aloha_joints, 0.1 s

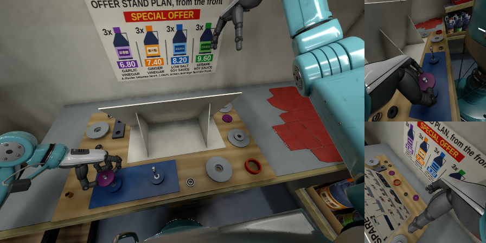R joints 94 23 -32 55 63 -111 9, 579 -232 361, -33 15 -93, 90 34 -26, 96, tips 15 -12 123, 21 106 124, 4 106 125. L joints 12 42 -6 126 84 -93 -9, 305 198 92, -38 -17 -91, -51 86 5, 29, tips 17 -17 108, 16 -77 107, 6 -45 63. Torso joints 352. Base. Camera 130 -13 526, 65 -11 -75, -16 -99 0
[0.215, 0.740, -0.101, 2.202, 1.471, -1.630, -0.161, 0.30, 0.017, -0.017, 0.108, 0.016, -0.077, 0.107, 0.006, -0.045, 0.063, 1.644, 0.403, -0.566, 0.968, 1.098, -1.935, 0.159, 1.00, 0.015, -0.012, 0.123, 0.021, 0.106, 0.124, 0.004, 0.106, 0.125, 0.352, 0.000, 0.000, 0.000]

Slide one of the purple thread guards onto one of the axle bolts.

[0.155, 0.709, -0.110, 2.160, 1.410, -1.596, -0.244, 0.14, 0.017, -0.027, 0.105, 0.017, -0.068, 0.105, 0.006, -0.044, 0.063, 1.640, 0.404, -0.566, 0.971, 1.098, -1.933, 0.159, 1.00, 0.015, -0.012, 0.123, 0.021, 0.106, 0.124, 0.004, 0.106, 0.125, 0.354, 0.000, 0.000, 0.000]
